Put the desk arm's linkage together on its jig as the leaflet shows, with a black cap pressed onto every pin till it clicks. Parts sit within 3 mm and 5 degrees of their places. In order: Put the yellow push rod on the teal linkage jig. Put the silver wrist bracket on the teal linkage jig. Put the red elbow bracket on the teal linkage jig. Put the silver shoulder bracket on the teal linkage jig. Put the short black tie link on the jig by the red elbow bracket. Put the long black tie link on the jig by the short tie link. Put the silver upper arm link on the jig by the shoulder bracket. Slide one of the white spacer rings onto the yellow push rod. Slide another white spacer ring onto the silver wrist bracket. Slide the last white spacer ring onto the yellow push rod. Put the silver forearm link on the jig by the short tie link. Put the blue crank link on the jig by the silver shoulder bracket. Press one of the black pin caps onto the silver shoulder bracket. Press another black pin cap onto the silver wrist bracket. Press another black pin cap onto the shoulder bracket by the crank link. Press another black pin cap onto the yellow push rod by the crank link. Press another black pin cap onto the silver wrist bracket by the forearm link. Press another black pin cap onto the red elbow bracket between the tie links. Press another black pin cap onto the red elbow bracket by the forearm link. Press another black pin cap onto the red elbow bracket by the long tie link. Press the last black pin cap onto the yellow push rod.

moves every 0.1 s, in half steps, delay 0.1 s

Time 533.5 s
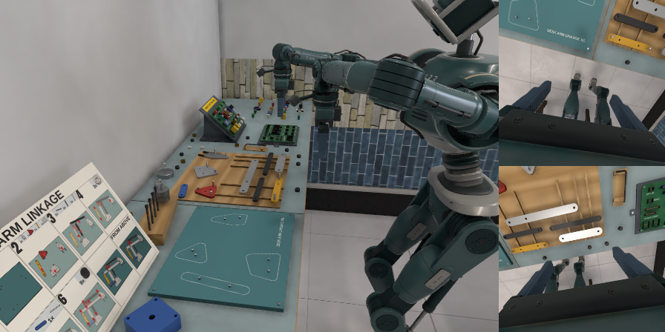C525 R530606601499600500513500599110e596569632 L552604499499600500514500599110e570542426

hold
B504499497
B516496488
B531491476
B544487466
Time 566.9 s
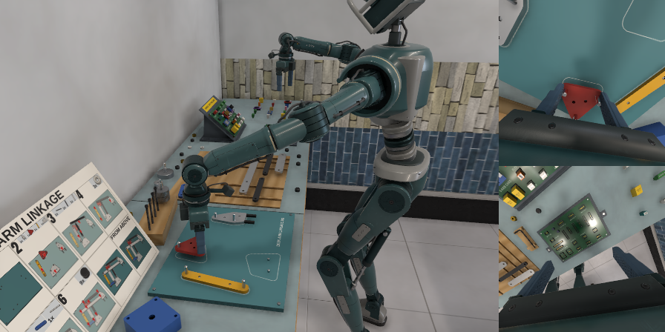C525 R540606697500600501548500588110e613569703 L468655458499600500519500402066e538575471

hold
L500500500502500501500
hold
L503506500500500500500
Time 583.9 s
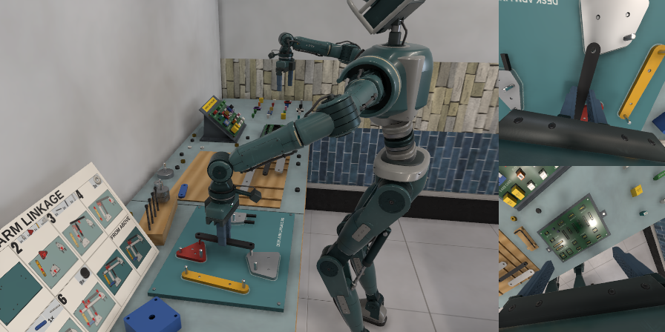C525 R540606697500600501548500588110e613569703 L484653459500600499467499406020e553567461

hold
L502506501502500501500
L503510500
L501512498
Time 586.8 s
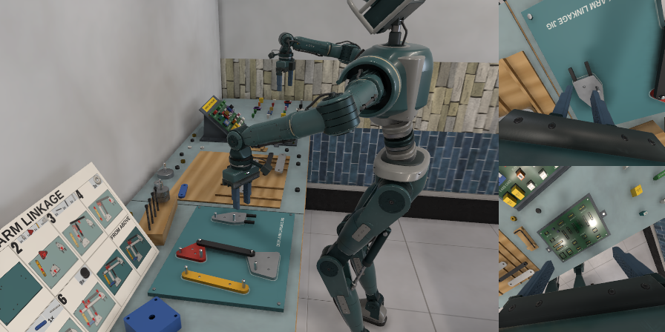C525 R540606697500600501548500588110e613569703 L496650506499600500427499431035e550568463

L525502605500532500500
L526502606501530498500
L525500608501530498500e444524540
L524500607500530500500
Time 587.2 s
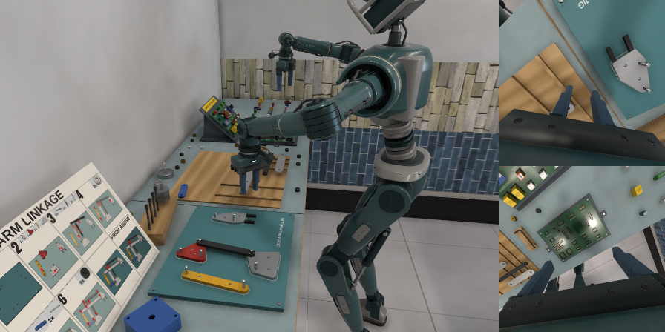C525 R540606697500600501548500588110e613569703 L502651529499600501413500450035e540573470

L521498607500530500500
L524502607500530500500
L524500607500530500500
L526500606500530500500
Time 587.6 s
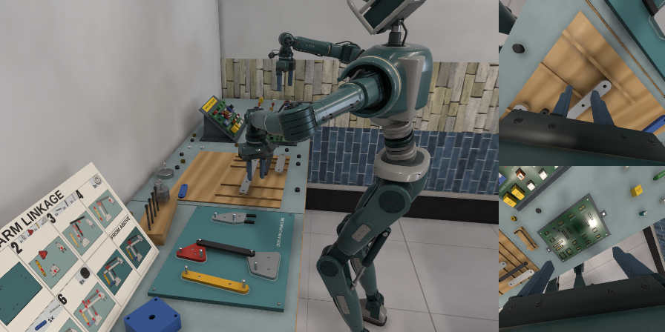C525 R540606697500600501548500588110e613569703 L507651552499600500404499471035e527579483

L525500608501530498500
L524502607501530498500
L522500606500530500500e459518595
L523502604502530501500e467514596
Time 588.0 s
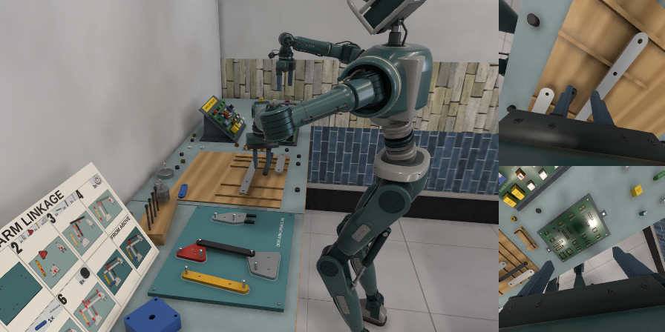C525 R540606697500600501548500588110e613569703 L513651575500600500400500493035e517584503

L523506598502528501500e475514594
L520514586500524500500e484514583
L516524571500520500500
L512526547502514501500
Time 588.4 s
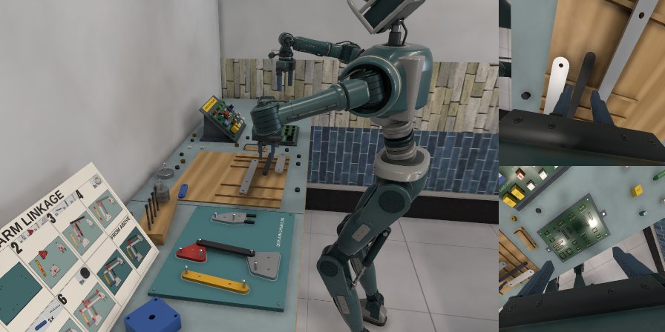C525 R540606697500600501548500588110e613569703 L517653595499600500401499513035e513587522

L505514519
L500502503
L500498500501500498500
L500500500
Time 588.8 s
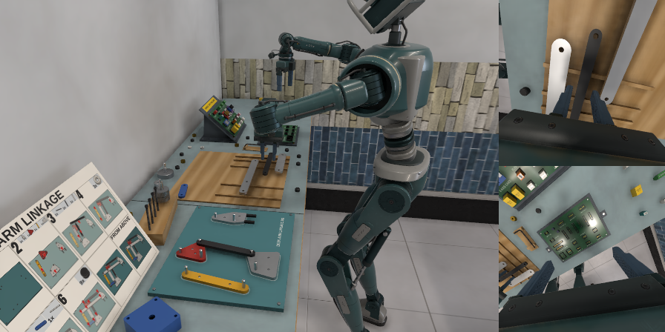C525 R540606697500600501548500588110e613569703 L519655599499600501401499517035e513589524

hold
L500506500
L500514500
L500522500
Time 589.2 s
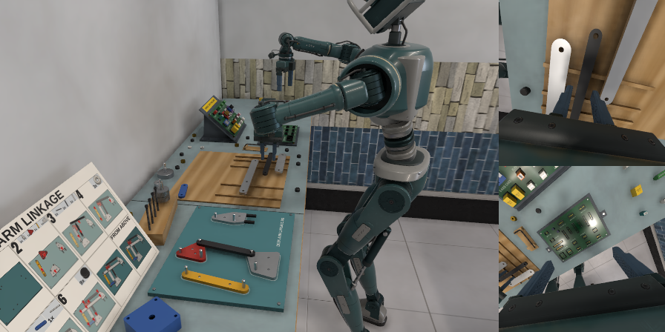C525 R540606697500600501548500588110e613569703 L518656599499600501401499517035e513589524

L500524500501500498500
L500518500501500498478
L499510502
hold
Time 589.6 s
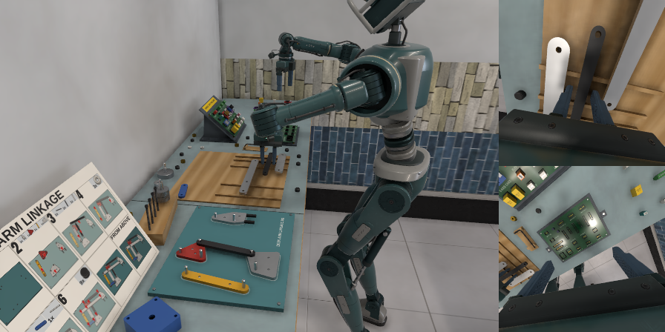C525 R540606697500600501548500588110e613569703 L518660599500600501401500517029e514591524

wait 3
L500500500500500500492
hold
hold
L498478493
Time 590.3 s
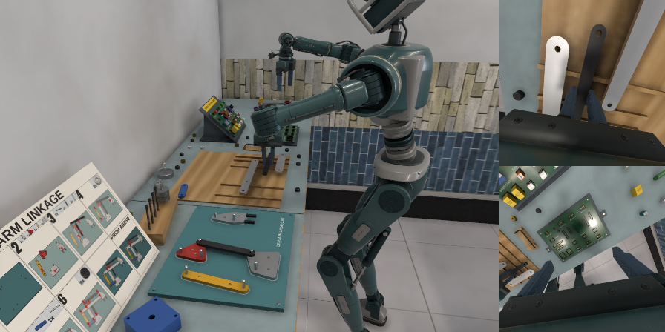C525 R540606697500600501548500588110e613569703 L518660600500600502401500517020e514591524

L493458482500502500500
L482458461
L473472436500504500500
L465484417500506500500
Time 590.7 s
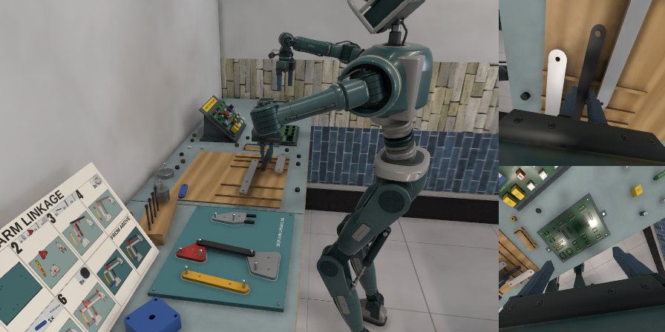C525 R540606697500600500548500588110e613569703 L515653591500600502402500519020e514587516

L461492409
L459496403498504499500
L459498400498506499500
L456500400500506500500
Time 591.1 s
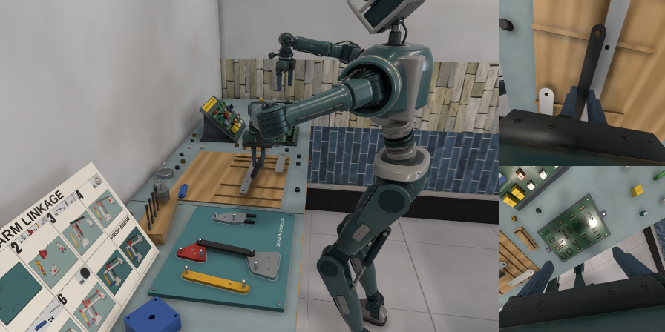C525 R540606697500600500548500588110e613569703 L505652568501600502403500523020e519582497

L457500401499506502500
L459500400497506500500
L459500400498506499500
L457500399500506500500
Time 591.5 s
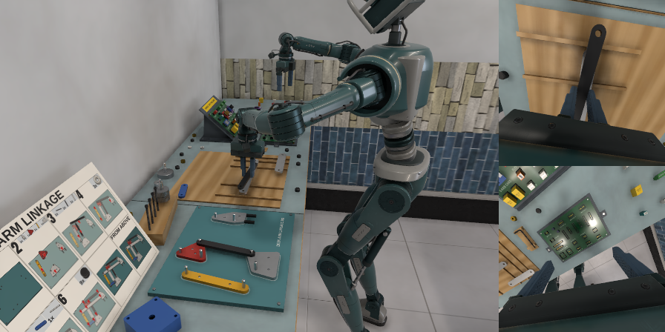C525 R540606697500600500548500588110e613569703 L496652550501600501404500527020e527578483

L456498400499506502500
L457498401499506502500
L459500400500506500500
L459500400500504500500
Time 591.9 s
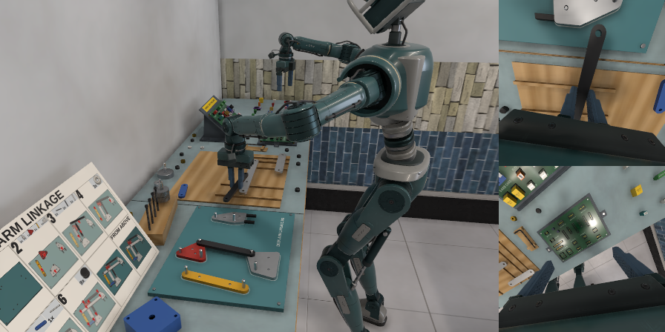C525 R540606697500600500548500588110e613569703 L487652528500600501405500532020e535575474

L457498401500504500500
L457498401499506502500
L457500401499506502500
L459500400500506500500
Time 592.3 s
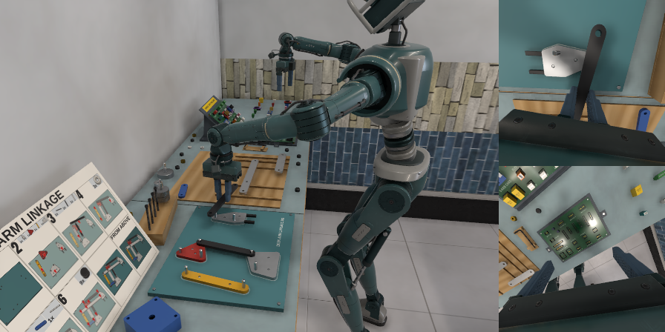C525 R540606697500600500548500588110e613569703 L477652507500600500406500535020e539573470

L457500401500506500500
L459500405497506500500
L462502412497506500500
L467506422499504502500
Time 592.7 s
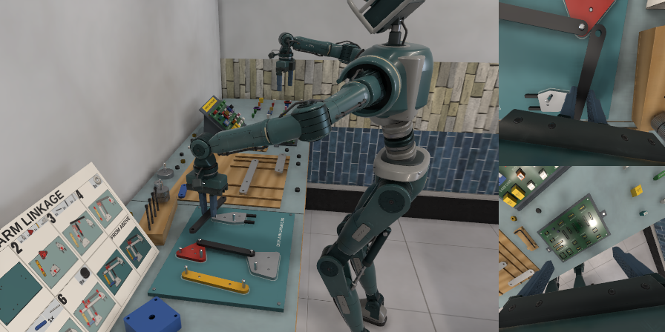C525 R540606697500600500548500588110e613569703 L468652486500600500408500539020e538574471

L472508435499504502500e485504513
L483506464e486500512
L494500488
hold
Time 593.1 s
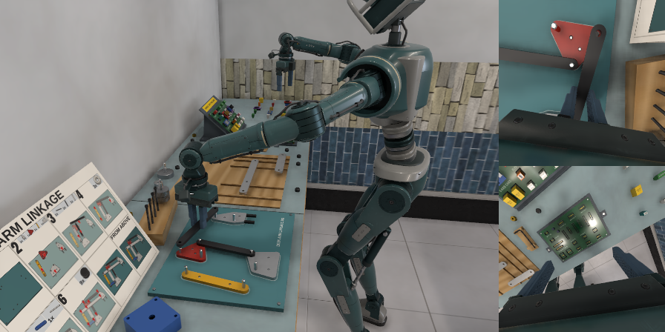C525 R540606697500600501548500588110e613569703 L464654477500600499409500541020e536575473

hold
L500504500
L500510500
L500512500503502500500
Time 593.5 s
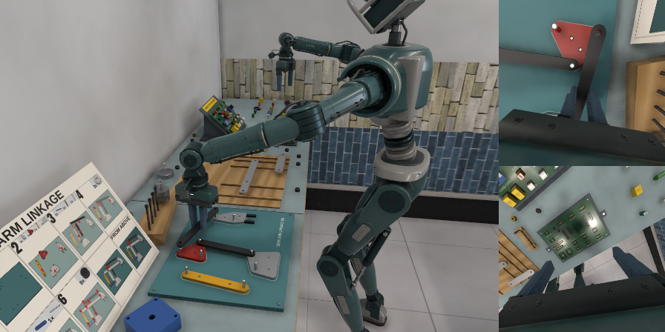C525 R540606697500600501548500588110e613569703 L464655477500600499409500541020e536575473

L500512500
L500514500500500500500
L500516500
L500514500
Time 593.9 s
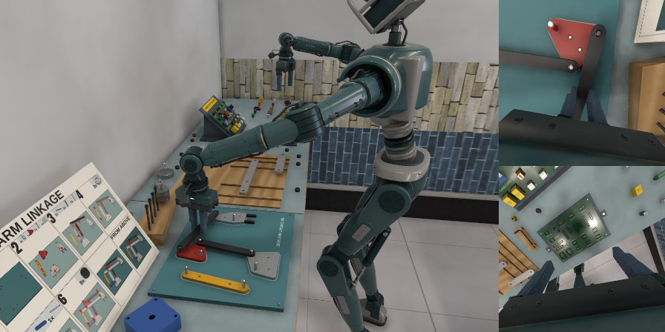C525 R540606697500600501548500588110e613569703 L464658477500600500409500541020e535576474

L500512500
hold
L500502500
hold
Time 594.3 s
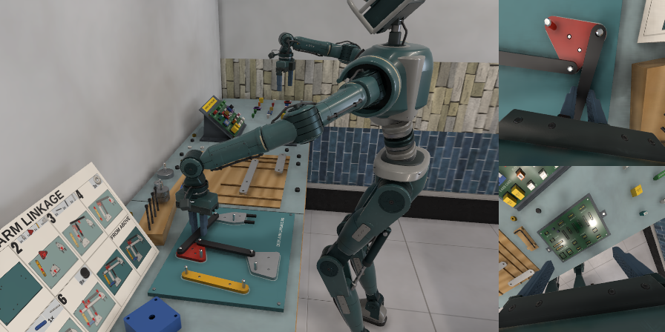C525 R540606697500600500548500588110e613569703 L464659477500600500409500541020e535577475

hold
L500500500500500500515
L500500500500500500509
hold
hold
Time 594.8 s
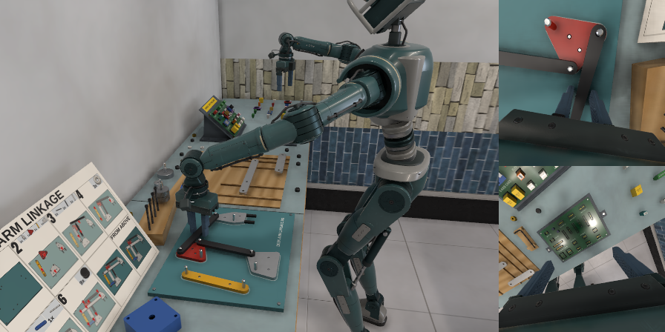C525 R540606697500600501548500588110e613569703 L464659477500600500409500541029e535577475

L503490502
L504468508
L513458525500498500518
L526464548
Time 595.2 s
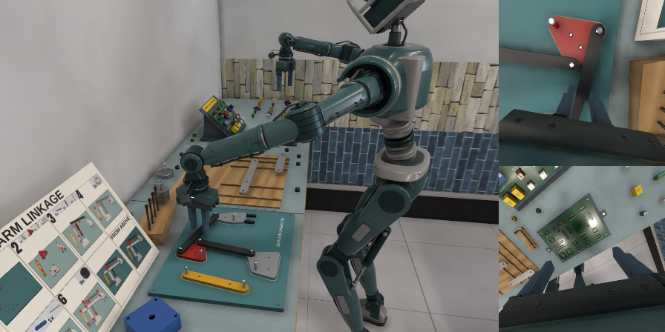C525 R540606697500600501548500588110e613569703 L466654480500600500409500541031e537574472

L536476568500496500500
L542488580500494500500
L546494588500494500500
L549498591501494498500
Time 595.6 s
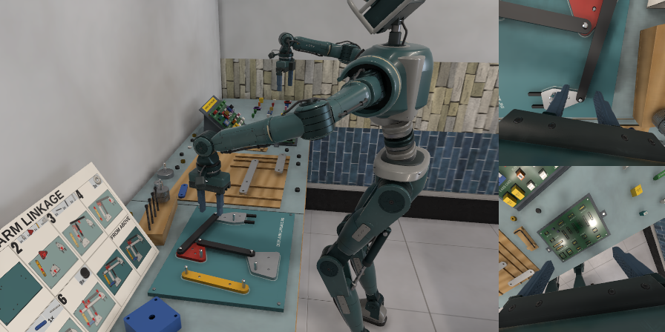C525 R540606697500600501548500588110e613569703 L475651496499600500407499538047e541572468

L549500594501494498500
L549502594
L551502595501496498500
L551500595501494498500
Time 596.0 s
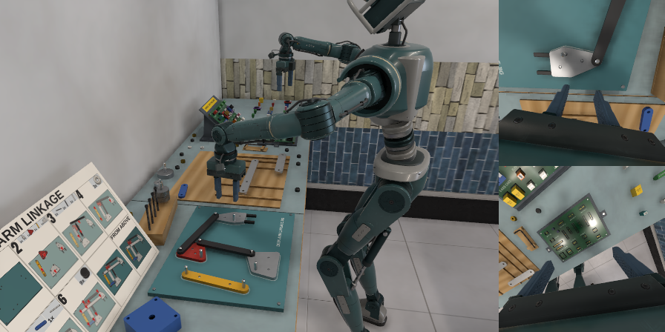C525 R540606697500600501548500588110e613569703 L486651516500600500406500534047e540572469

L548500595500494500500
L548500595500494500500
L549502594501494498500e466510532
L549502594501494498500e462508536
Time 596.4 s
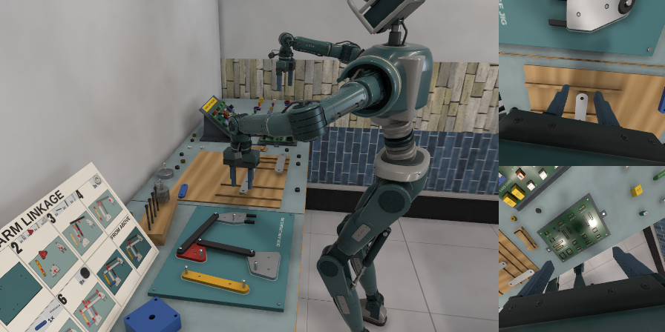C525 R540606697500600501548500588110e613569703 L497651537500600501405500530047e535575474

L546500594500494500500
L549500594500494500500
L549500594500494500500
L548500595500494500500
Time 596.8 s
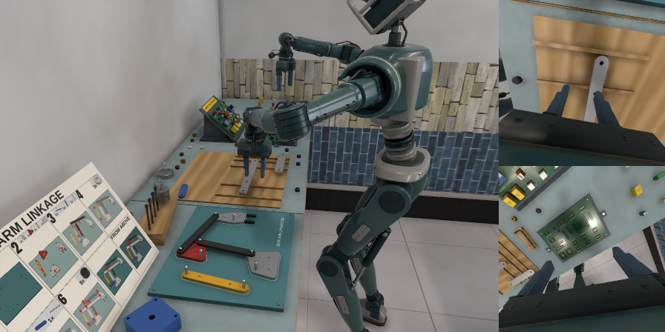C525 R540606697500600501548500588110e613569703 L507651557500600500403500526047e526579485

L549500596500494500500
L551500595501494498500
L549502594501494498500
L547502592
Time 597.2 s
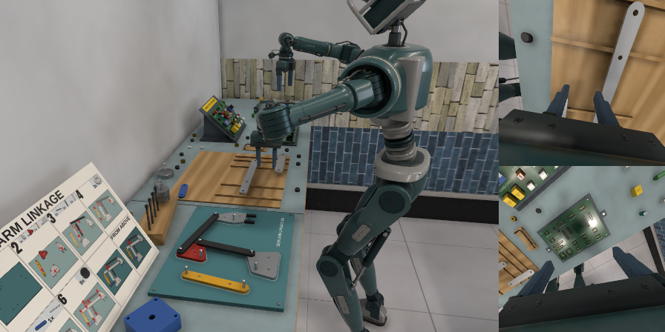C525 R540606697500600501548500588110e613569703 L518651577500600501402500521047e517584502

L546502591502496501500
L544506587502494501500
L540514576
L534526561500496500500
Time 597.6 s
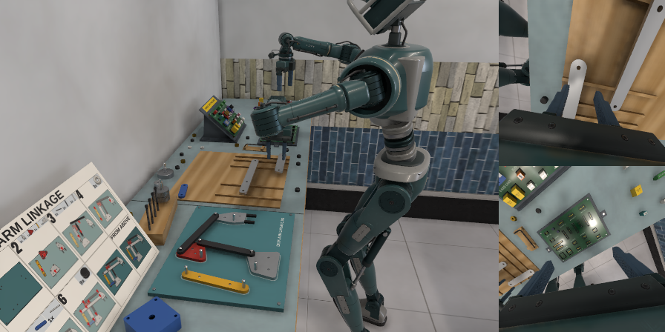C525 R540606697500600501548500588110e613569703 L528652595500600501402500518047e514589521

L522526540
L509514517
hold
hold
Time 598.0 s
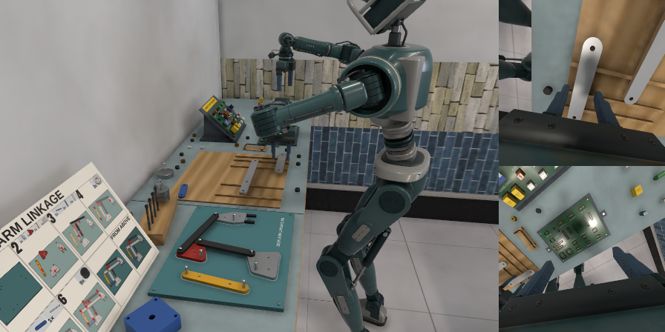C525 R540606697500600501548500588110e613569703 L531656600500600501401500517047e514592527

hold
L500508500e500496500
L501518498
L500522497
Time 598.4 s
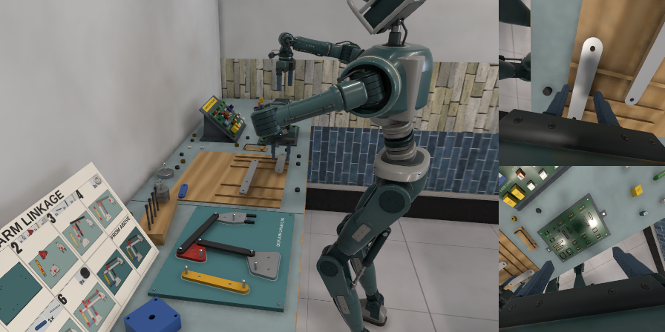C525 R540606697500600500548500588110e613569703 L531657600500600501401500517047e514592527

L500522497500500500478
L498514499
L500506500
hold
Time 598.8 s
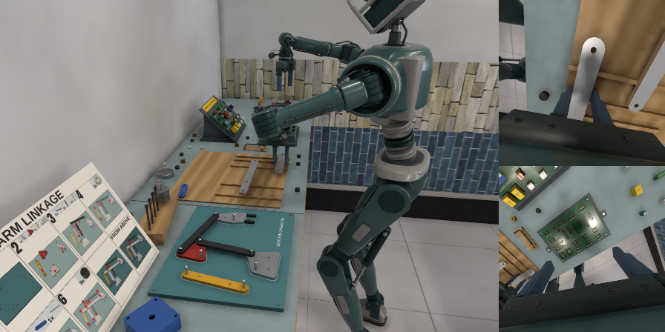C525 R540606697500600501548500588110e613569703 L531660600500600501401500517032e514593527

hold
L497476490502498501500
L494454478502494501492
L485452453500488500500
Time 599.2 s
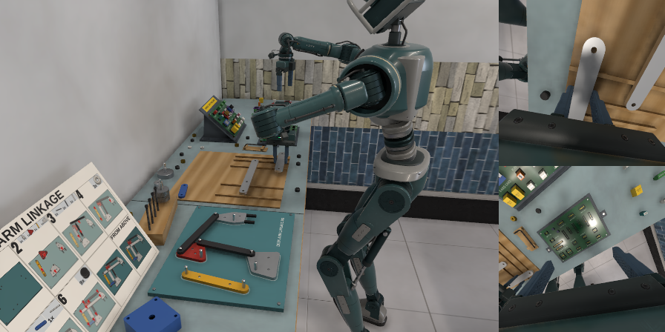C525 R540606697500600500548500588110e613569703 L530656598499600502401499515032e514591524

L481464427498482499500
L476478410500476500500
L473488401500474500500
L472496395498474499500
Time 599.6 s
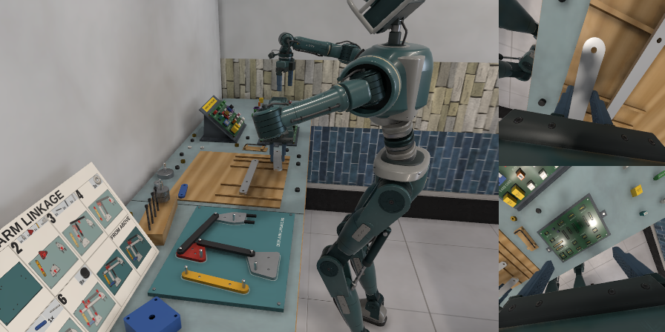C525 R540606697500600500548500588110e613569703 L525650580499600502400499499032e517586504

L471498394498472499500
L472500392499472502500
L472500392499472502500
L472500392500472500500
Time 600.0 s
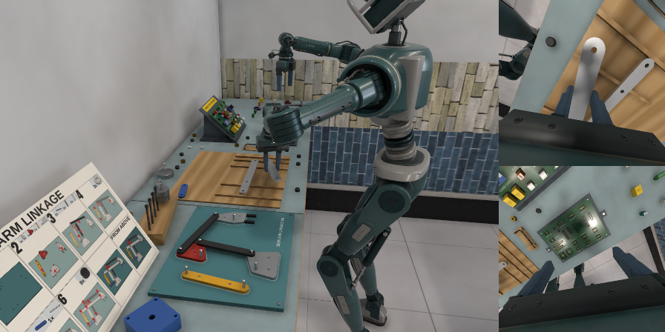C525 R540606697500600500548500588110e613569703 L519650557499600501402499478032e528580483

L472500392498472499500
L472498392498472499500
L471498394500472500500
L472498392500472500500
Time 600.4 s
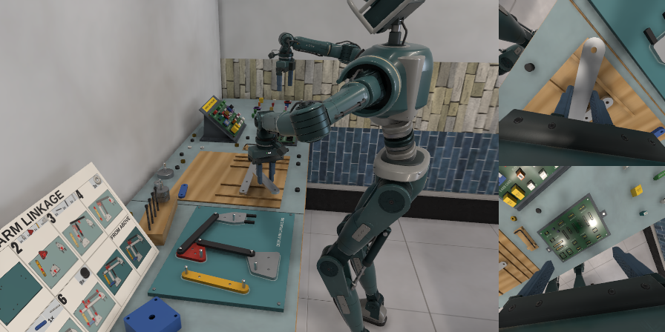C525 R540606697500600500548500588110e613569703 L512650534499600501409500458032e542572468

L472498392499472502500
L469500393497472500500
L469500393498472499500e548478474
L472498392500474500500e548484477
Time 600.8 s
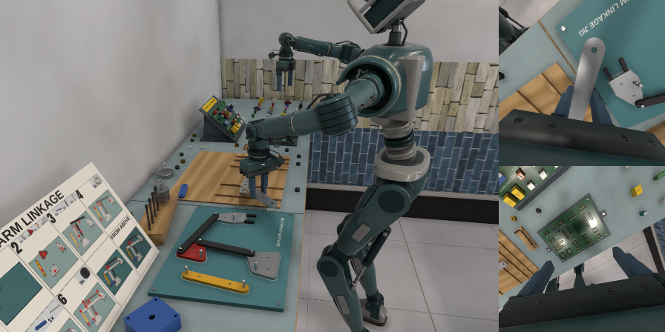C525 R540606697500600500548500588110e613569703 L505650511500600500420500440032e554566461

L474498394499474502500
L471498394499472502500
L471500394500472500500
L471498394500472500500
